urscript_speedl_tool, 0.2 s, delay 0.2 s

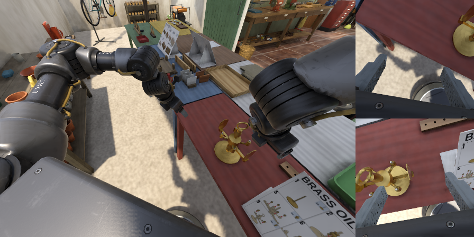R 292 371 224, 46 87 20, 39 0 -92, 90. L 7 443 448, 38 87 30, 62 0 -79, 84. Base. Camera 716, 0 75 66, 100 0 0

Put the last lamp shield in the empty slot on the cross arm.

halt
